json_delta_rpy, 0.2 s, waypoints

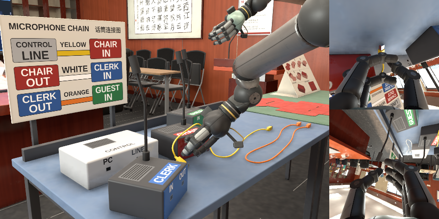R 692 -109 1157, 66 45 -60, -69 68 -25, 4, tips 0 -12 145, 23 10 147, 0 10 147, -23 10 147. L 603 374 831, 61 36 -70, -15 92 35, 30, tips 0 16 145, 23 17 122, 0 -32 147, -23 20 112. Base. Camera 304 1112 1135, 44 -87 -22, -89 -45 0

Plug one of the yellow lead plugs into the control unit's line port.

{"right": {"position": {"x": 0.1, "y": -0.1, "z": -0.1}, "thumb": {"thumb_x": 0.0, "thumb_y": 0.1, "thumb_z": 0.1}, "index": {"index_x": 0.0, "index_y": 0.4, "index_z": 0.1}, "middle": {"middle_x": 0.0, "middle_y": 0.3, "middle_z": 0.1}, "ring": {"ring_x": 0.0, "ring_y": 0.4, "ring_z": 0.1}}, "left": {"position": {"x": 5.3, "y": 2.0, "z": -5.7}, "thumb": {"thumb_x": 0.0, "thumb_y": -0.3, "thumb_z": -0.4}, "index": {"index_x": 0.0, "index_y": 2.4, "index_z": -5.9}, "middle": {"middle_x": 0.0, "middle_y": 0.4, "middle_z": -0.1}, "ring": {"ring_x": 0.0, "ring_y": -0.1, "ring_z": 0.6}}}
